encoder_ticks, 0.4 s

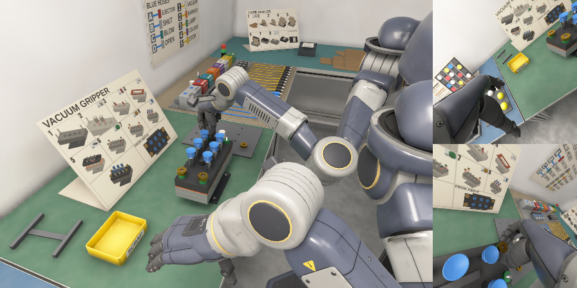R joints -68 64 70 93 -78 -74 22, 528 -104 936, 0 -1 -100, 79 -62 0, 24, tips 15 27 124, 24 64 126, 7 66 125, -10 40 66, -22 39 59. L joints -74 -65 113 130 74 -87 14, 335 357 999, 0 0 -100, -100 0 0, 96, tips 15 12 123, 21 -106 124, 4 -106 125, -13 -107 122, -28 -104 102. Torso joints 555. Base. Camera 210 572 1411, 32 -75 -57, -92 -40 0
1272,2778,2849,3102,1165,1202,2300,24,15,27,124,24,64,126,7,66,125,-10,40,66,-22,39,59,1209,1308,3337,3532,2888,1053,2211,96,15,12,123,21,-106,124,4,-106,125,-13,-107,122,-28,-104,102,555,0,0,2048

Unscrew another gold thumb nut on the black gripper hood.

1356,2729,2852,3213,1577,1113,1671,6,15,34,123,23,59,125,7,62,124,-10,40,66,-22,39,59,1210,1308,3336,3531,2887,1053,2210,96,15,12,123,21,-106,124,4,-106,125,-13,-107,122,-28,-104,102,555,0,0,2048
